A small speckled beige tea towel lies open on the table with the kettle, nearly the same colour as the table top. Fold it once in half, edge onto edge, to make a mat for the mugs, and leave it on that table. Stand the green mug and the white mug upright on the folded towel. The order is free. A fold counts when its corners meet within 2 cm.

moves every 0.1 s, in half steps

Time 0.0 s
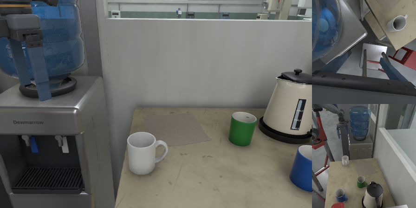C525 R423552375500600501571501430128e421438279

R500500500500500500497
R516502500500496500500
R541508500500490500491
R569514502500484500500
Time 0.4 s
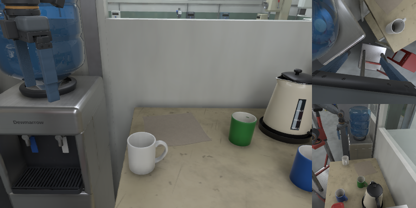C525 R429553375500600501575501434122e420438280

R589518507500480500485
R600520511500478500500
R604522515499476498495
R604522522499476498500
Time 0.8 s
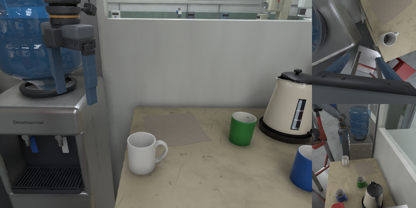C525 R450557378499600500585501447108e421437288

R604524528500476497496
R601526533500476497500
R597528539500476497496
R595528546500478500500
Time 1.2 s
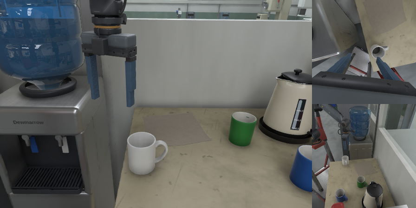C525 R471563385499600500593501463100e429439303

R592526551500478500496
R589530556502478499500
R584530560502478499496
R582530564502478499500
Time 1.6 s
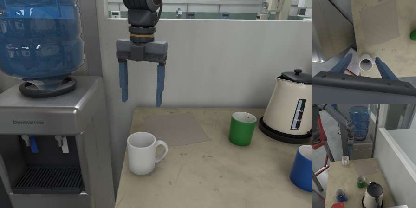C525 R490569398498600500598502478092e441445319

R579530567502478499496
R578528565502480499500
R579528567500480500496
R579530567500480500500
